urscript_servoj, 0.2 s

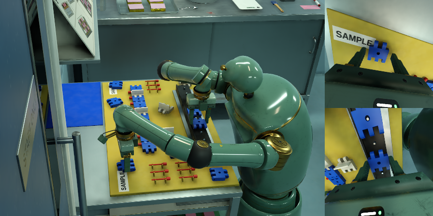R joints 120 15 -62 126 -119 139 153, 361 -46 77, 0 1 -100, -100 1 0, 54. L joints 126 16 -91 58 -123 124 3, 681 132 39, 0 0 -100, 7 -100 0, 72. Torso joints 108. Base. Camera 766 1327 1083, -15 -82 -56, -99 15 4
servoj([2.1005, 0.2683, -1.0789, 2.1907, -2.0698, 2.4342, 2.6730]) # right
rq_move(129) # right
servoj([2.1981, 0.2878, -1.5876, 1.0153, -2.1505, 2.1633, 0.0542]) # left
rq_move(88) # left
set_torso([0.108])
set_base([0.000, 0.000, 0.0000])

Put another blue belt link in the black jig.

servoj([2.0765, 0.2624, -1.0723, 2.2020, -2.1013, 2.4555, 2.6674]) # right
rq_move(157) # right
servoj([2.1902, 0.2929, -1.5837, 1.0276, -2.1528, 2.1556, 0.0661]) # left
